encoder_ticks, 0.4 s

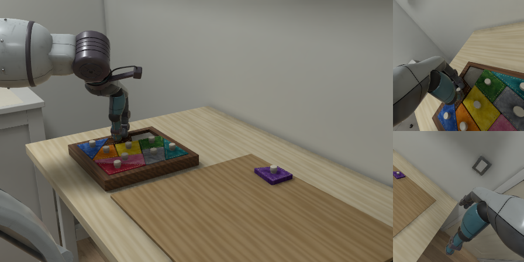R joints 104 79 -30 124 -102 100 -134, 594 -429 289, 0 0 -100, 99 -17 0, 119, tips 21 -13 152, 30 130 154, 6 130 155. L joints 135 59 -102 103 57 -80 84, 824 380 52, 1 0 -100, -81 -58 -1, 7, tips 21 -41 153, 34 -68 155, 9 -70 155. Torso joints 281. Base. Camera 60 -452 476, 74 57 -36, 60 -80 -1
3235,2946,1704,3454,891,3190,524,119,21,-13,152,30,130,154,6,130,155,3589,2722,893,3221,2692,1142,3004,7,21,-41,153,34,-68,155,9,-70,155,281,0,0,2048

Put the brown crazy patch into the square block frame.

3235,2947,1704,3455,892,3189,524,119,21,-13,152,30,130,154,6,130,155,3598,2723,903,3223,2703,1131,2990,26,21,-31,153,34,-82,155,9,-82,154,281,0,0,2048
